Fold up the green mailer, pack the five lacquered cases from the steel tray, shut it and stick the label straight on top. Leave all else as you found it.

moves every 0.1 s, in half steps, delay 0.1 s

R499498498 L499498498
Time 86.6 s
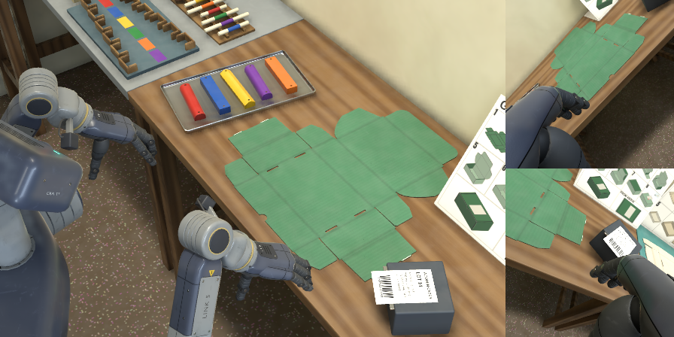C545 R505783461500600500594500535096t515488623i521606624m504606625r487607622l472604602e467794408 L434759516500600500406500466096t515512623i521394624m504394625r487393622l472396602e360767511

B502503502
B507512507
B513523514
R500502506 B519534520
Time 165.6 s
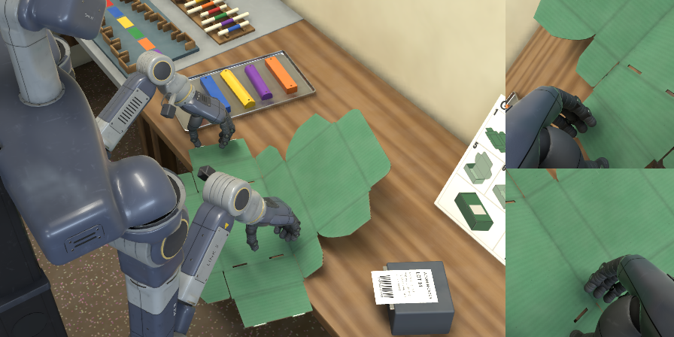C545 R504803505496600496576506564050t515514624i521579625m504580625r488580622l473582609e454791432 L471804579495600499400495495040t515481625i521425626m504426625r488425622l472423609e400790536

R512534503
R513520499
R514506502
R515498504502498499500
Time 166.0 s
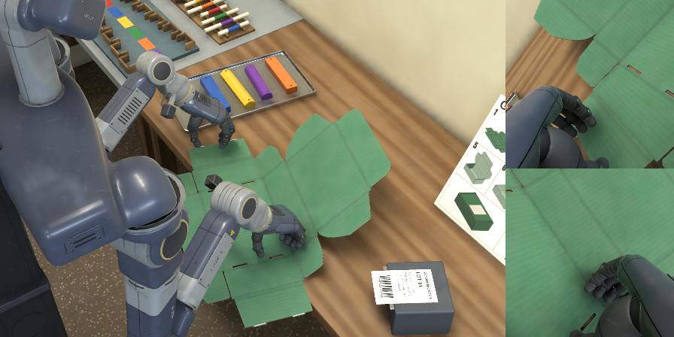C545 R506809506496600496576506564050t515514624i521579625m504580625r488580622l473582609e453790430 L471803579495600499400495495040t515481625i521425626m504426625r488425622l472423609e400790536

R513498504
R515498504500496500500
R521498508
R524498511500496500500
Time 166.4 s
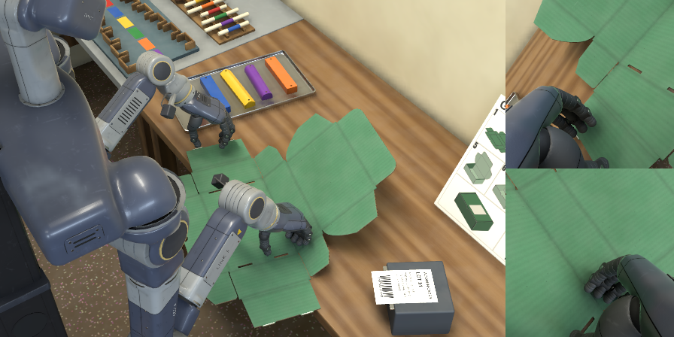C545 R510809508496600497575505566050t515514624i521579625m504580625r488579622l473582609e454791433 L471803579495600499400495495040t515481625i521425626m504426625r488425622l472423609e400790536

R522500510500496500500
R521500512500496500500
R520500512500496500500
R518500511500496500500
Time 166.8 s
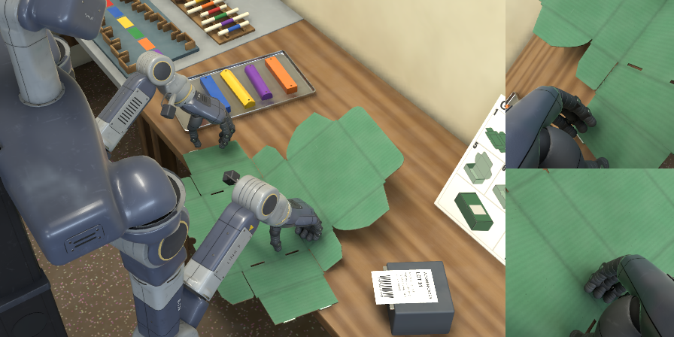C545 R515809510496600496573506568049t515514624i521579625m504579625r488580622l473582609e457791438 L471803579495600499400495495040t515481625i521425626m504426625r488425622l472423609e400790536

R516498509
R512498508502498499500
R507500504
R502500501500498500500
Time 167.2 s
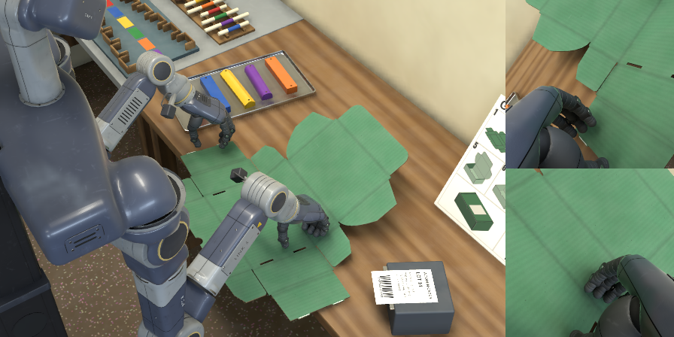C545 R519809513496600497572505570049t515514624i521579625m504579625r488580622l473582609e460791441 L471803579495600499400495495040t515481625i521425626m504426625r488425622l472423609e400790536

hold
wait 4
R499500498
hold
hold
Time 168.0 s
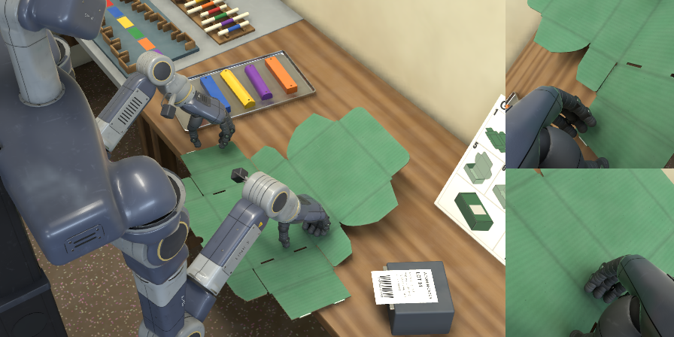C545 R519809513496600497571505570050t515514624i521579625m504579625r488580622l473582609e460791441 L471803579495600499400495495040t515481625i521425626m504426625r488425622l472423609e400790536

R502500501
R506500502
R509500505
R510500507
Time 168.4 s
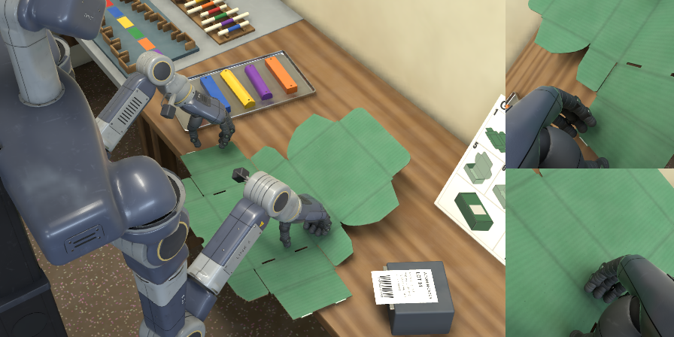C545 R520809513496600497571505570049t515514624i521579625m504579625r488580622l473582609e460791442 L471803579495600499400495495040t515481625i521425626m504426625r488425622l472423609e400790536

R510500507
R509500505m500502500
R506500502
R504500501
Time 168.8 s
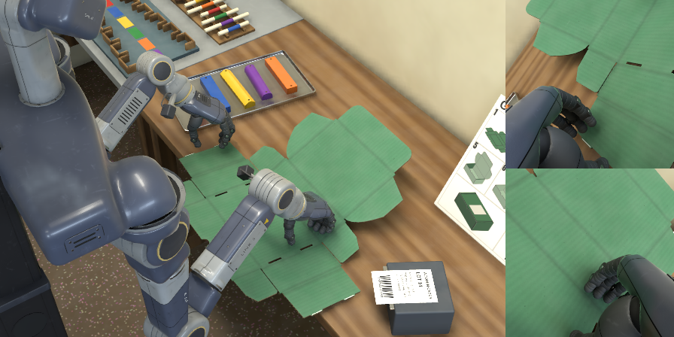C545 R522809515496600496571505570049t515514624i521579625m504579625r488580622l473582609e462791444 L471803579495600499400495495040t515481625i521425626m504426625r488425622l472423609e400790536

Rm499502501
hold
hold
R491490495
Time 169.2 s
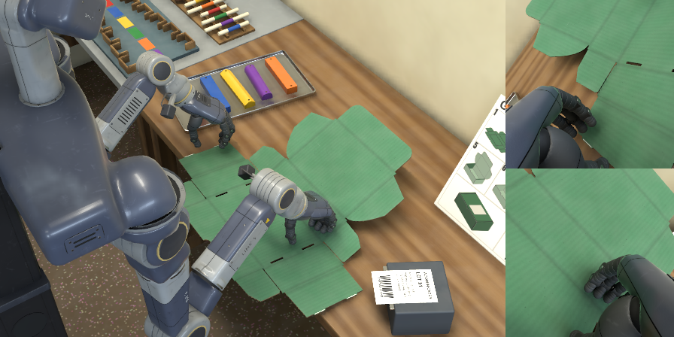C545 R523809515496600497571505570050t515514624i521579625m504579625r488580622l473582609e462791444 L471803579495600499400495495040t515481625i521425626m504426625r488425622l472423609e400790536

R484480491
R482466497m501499500 L501502498
R484456506502500499500t500496500i500504500m501503499r500504500l500504500 L503504497
R491448516505498495500t500490500i500510500m501509499r500510500l500510499 L507508496500502500500
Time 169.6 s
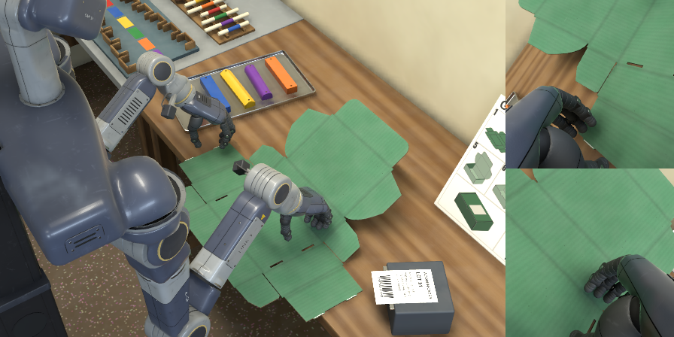C545 R520804515497600497571504570050t515514624i521579625m504580626r488580622l473582609e462791444 L471804579495600499400495495040t515481625i521425626m504426625r488425622l472423609e400791536

R497444524505498495500 L507512496
R503442532504498495500e523492550 L507516496500502500500
R506440537504498495500i500502500l500501500 L505516497
R507442541505498495500 L501514498
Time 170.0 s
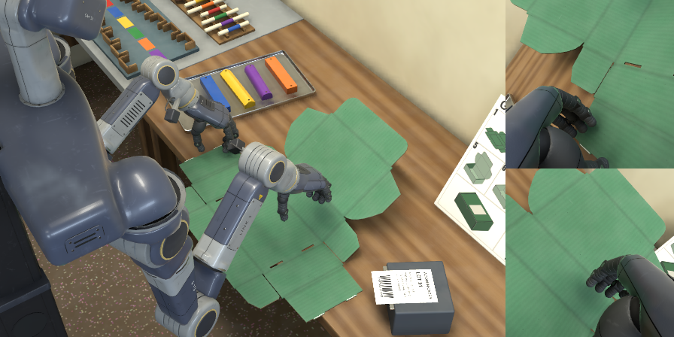C545 R520792521501600500570499571069t515505624i521589625m504589625r488589622l472592608e466790451 L473807578494600499400494496040t515481625i521425626m504426625r488425622l472423609e400791535

R509444540505498495500 L499514498
R509448540505498495500 L499512498
R511450541505498495500 L498508499
R515454544506498493500 L498508499
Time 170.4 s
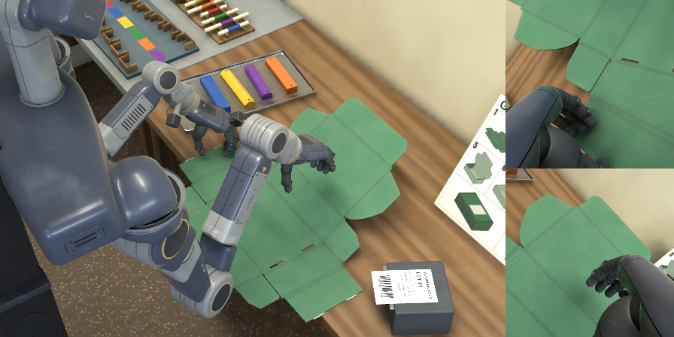C545 R522781529504600504569495572070t515504624i521589625m504590625r488589622l472592608e473786463 L473810578495600499400495496040t515481625i521425626m504426625r488425622l472423609e400791534

R517458544506498493500 L498510499
R519460545505498495500 L498512499
R520460547505498495500 L498514499
R524462548507498496500 Li501499500
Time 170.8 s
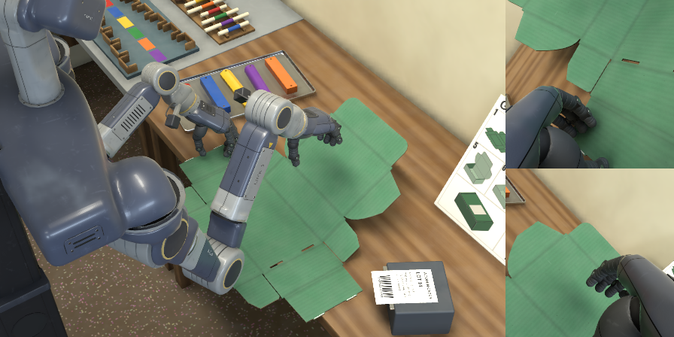C545 R527771540508599508568489573070t515504624i521589625m504590625r488589622l472592608e478781472 L473810578496600500400496496039t515481625i521427625m504426625r488425622l472423609e400791533

R526466549507498496500
R529468552505498495500
R528470554505498495500 Li500498501m500499501
R530472550505498495500 L495512496501502504500i500497501
